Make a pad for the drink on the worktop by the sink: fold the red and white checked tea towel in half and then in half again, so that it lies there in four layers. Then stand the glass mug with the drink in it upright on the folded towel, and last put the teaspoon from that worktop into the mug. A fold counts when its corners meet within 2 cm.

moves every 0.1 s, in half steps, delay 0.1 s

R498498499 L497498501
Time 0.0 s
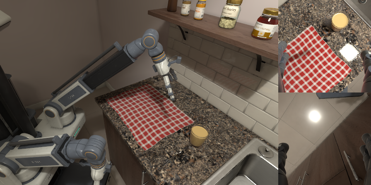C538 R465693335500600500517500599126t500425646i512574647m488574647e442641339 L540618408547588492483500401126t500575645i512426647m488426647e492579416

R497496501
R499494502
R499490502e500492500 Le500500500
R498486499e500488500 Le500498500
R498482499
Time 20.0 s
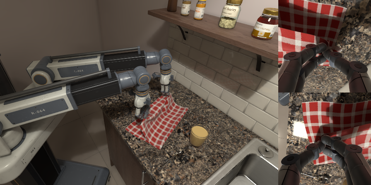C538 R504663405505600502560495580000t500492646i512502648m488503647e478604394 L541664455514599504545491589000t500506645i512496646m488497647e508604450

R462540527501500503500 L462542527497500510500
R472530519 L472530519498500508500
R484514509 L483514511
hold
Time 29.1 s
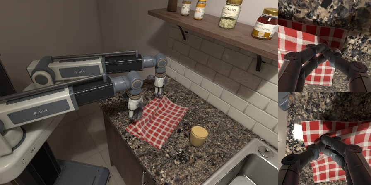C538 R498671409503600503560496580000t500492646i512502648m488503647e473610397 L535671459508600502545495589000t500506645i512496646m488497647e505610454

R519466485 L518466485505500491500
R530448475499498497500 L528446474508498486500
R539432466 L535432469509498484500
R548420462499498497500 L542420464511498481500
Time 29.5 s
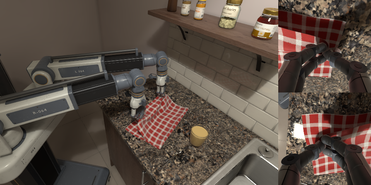C538 R503662406504600502559495580000t500492646i512502648m488503647e479601394 L540663456515599506544488589000t500506645i512496646m488497647e506602448

R553416461500498496500 L549416461511498479500
R554414459 L551414457511498479500
R553414456500500496500 L551414457511500481500
R553416456 L552416455511500481500
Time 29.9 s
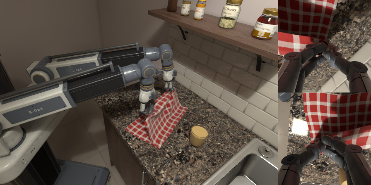C538 R515645397506600503558494581000t500492646i512502648m488503647e489586387 L552645447529595514540474588000t500506645i512496646m488497647e509589437

R555420457500500496500 L554420454511500479500
R563434452500500496500 L561434451511500479500
R568452446501500494500 L565452447511500481500
R572482443499500493500 L569482444507500483500
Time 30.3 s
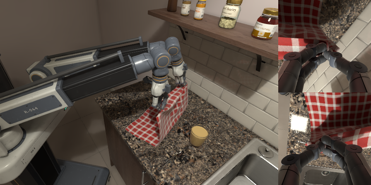C538 R529630387509600503558492581000t500492646i512502648m488503647e501574378 L565630437542588522535462585000t500506645i512496646m488497647e516581424

R568510446500502491500 L568512446503502486500
R552542460 L554542459495502493500t500483491i500513494m500515492
R529564477500500496500t500520490i500484492m500486493 L530562478487502502500
R491568504498500499500t500519490 L493568508485502515500t500480488i500516492m500518490
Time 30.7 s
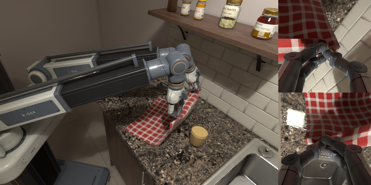C538 R542635377513599504558489580000t500492646i512502648m488503647e510581371 L579635427548585521533460585000t500506645i512495646m488497647e525588418

R457566529498500504500t500518491i500485492m500487494 L461564534487502525500t500477486i500518491m500520489
R438560543499500506500 L442558548489500524500t500474484i500521489m500522487
R432556545499500506500 L436554550491500520500t500477486i500518491m500520489
R431554547500500504500 L435554549493500517500i500517491m500519489
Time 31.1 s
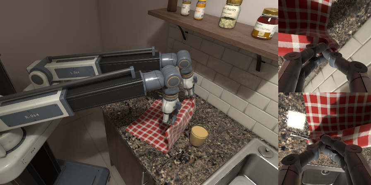C538 R534649383511599503559491580000t500492646i512503648m488503647e501593378 L570650434534593513539473588000t500506645i512496646m488497647e523596429

R433554548500500504500 L434552550496500516500t500483491i500513494m500515492
R434554546 L435554549495500513500t500485492i500511495m500514493
R437554545500500504500 L438554546495500513500
R439554542 L441554545495500513500t500484492
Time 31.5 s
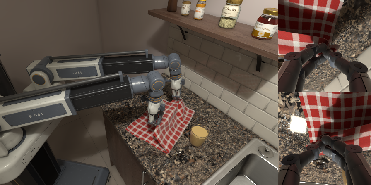C538 R519661393508600502559493581000t500492646i512503648m488503647e489604386 L556662445524597509542482589000t500506645i512496646m488497647e515605440

R441554541501500503500 L445552543496500511500
R445550538501500503500 L449550538496500511500
R450546534 L453544536496500511500
R457538529500500504500 L458538532496500511500
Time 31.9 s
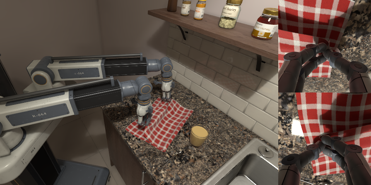C538 R507673402506600502559495580000t500492646i512503648m488503647e479613393 L545674454516599505543488589000t500506645i512496646m488497647e509614449

R462532525 L464530528496500511500
R467524523 L469526524496500511500
R468522521501498503500 L471522523495500513500
R472518519500500504500 L474516518495500513500
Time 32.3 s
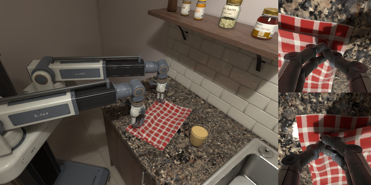C538 R500680408504600502559496581000t500492646i512503648m488503647e474619397 L537681460507600502544495590000t500506645i512496646m488497647e508619455

R479514514500500504500 L481512515495500513500
R487506507 L486506508
hold
hold
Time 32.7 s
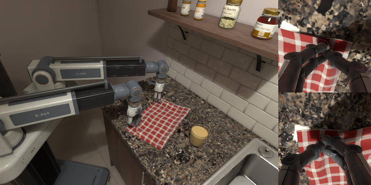C538 R496683410501600502559498581000t500492646i512503648m488503647e472620398 L534684462500600499544501590000t500506645i512496646m488497647e509621458

hold
R498504499 L500502500
R498508499 L498508499
R498506499 L498506499
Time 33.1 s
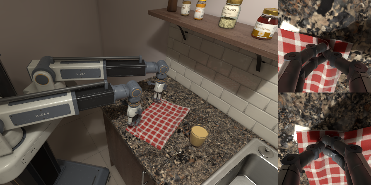C538 R496684410501600502559498581000t500492646i512503648m488503647e472621398 L534685462500600499544501590000t500506645i512496646m488497647e509622458

Rt500520490i500484492m500486493
Rt500523487i500481489m500483491 Lt500482491i500513494m500515492
Rt500526485i500479488m500481490
Rt500530481i500475485m500477487 Lt500480488i500515492m500517490
R498504499t500533478i500473483m500475485 Lt500485491i500511494m500512493
R498506499t500534476i500472482m500474484 Lt500498497i500500498m500500497
R498508499 L501500503t500509500i500490500m500489499
L504498505t500511501i500488501m500487500
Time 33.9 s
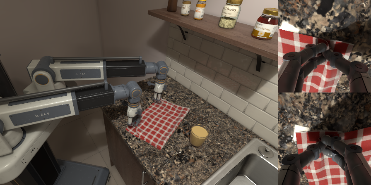C538 R496685410502600502559497581000t500493646i512502647m488502646e472622398 L534685462500600499544501590000t500507644i512494645m488495646e509622459

Rt500533477 L507498508t500512501i500488501m500486500
L508498514t500508501i500490501m500493501
L511498517t500506501i500493501
L515498519
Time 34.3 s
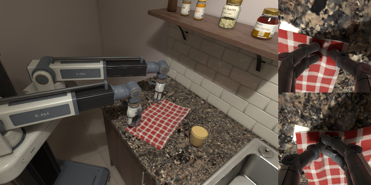C538 R496685410502600502559497581000t500493646i512502647m488502646e472622398 L536685465500600499544501590019t500518645i512481646m488483647e511622461

L515498519t500494498i500506498m500505498
L514498521t500484494i500515495m500512495
L514500521t500476489i500522492m500518492
L515498519m500514494
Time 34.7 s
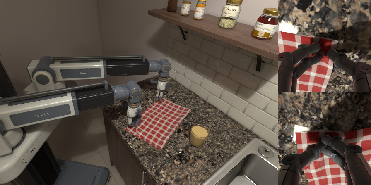C538 R496685410502600502559497581000t500493646i512502647m488502646e472622398 L539685470500600499544501590000t500505640i512491643m488492643e515622465

L509496512t500492497i500508498m500507498
Lt500516507i500489505m500489505
hold
L498498499
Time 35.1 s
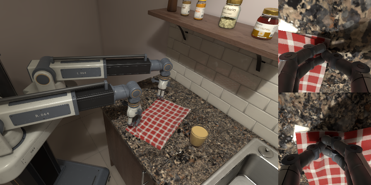C538 R496685410502600502559497581000t500493646i512502647m488502646e472622398 L540685471500600499544501590005t500511643i512489645m488489645e516622466

Lt500506502
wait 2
R498502499t500531479i500475484m500477486 L500502500
R496498498t500517489i500488491m500490493 L500506500i500498501
R496498495t500499498i500506498m500506499
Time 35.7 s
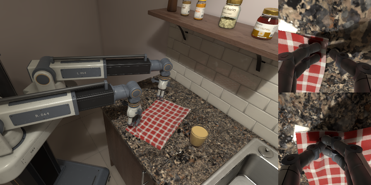C538 R496684410502600502559497581000t500493645i512503647m488503646e472621398 L540685471500600499544501590015t500517645i512485646m488485646e516622466

R493500492t500490500i500513499m500513500
R491500488t500488501i500514500m500514501 Li500497501
R488498484m500512502
R485498481t500496500i500505500m500506501 Lm500499501
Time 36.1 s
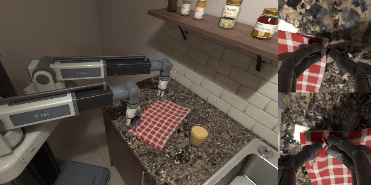C538 R494685408501600502559498581016t500483645i512516646m488515646e470622396 L540685471500600499544501590015t500517645i512485646m488485646e516622466

R484498480i500501500 Li500497502
R485498478t500501500i500499500
R485498478 Lm500499501
R485500478m500498500 Li500496502
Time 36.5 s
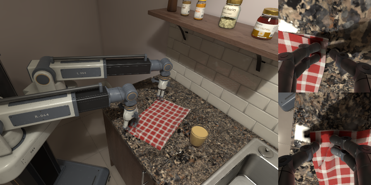C538 R491684404502600502559497581019t500483645i512517646m488520647e467621392 L540685471500600499544501590015t500517645i512485646m488484647e516622467

R485498481 L499504497
R490484485m500493499 L498492499
R495470493m500492498 L498476499
R498458499m500497499 L498460499
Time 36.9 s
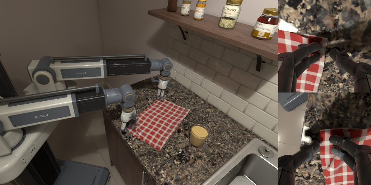C538 R489681401501600502559498581017t500483645i512516646m488517647e465619390 L540683471500600499544501590017t500517645i512482648m488483647e516620466

R497456501m500499500 L498454499i500501499m500501499
R498462499 L498460499i500502499
R498472499 L498472499
R498484499 L498484499i500502499
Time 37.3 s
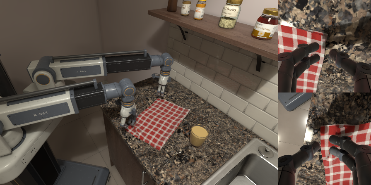C538 R489674401501600502559498581016t500483645i512516646m488516647e465613390 L540676471500600499544501590016t500517645i512483647m488484646e516614466

hold
hold
hold
R506506510500514500500t500492500i500508500m500509500
R512512520501528498500t500483500i500517500m500517500
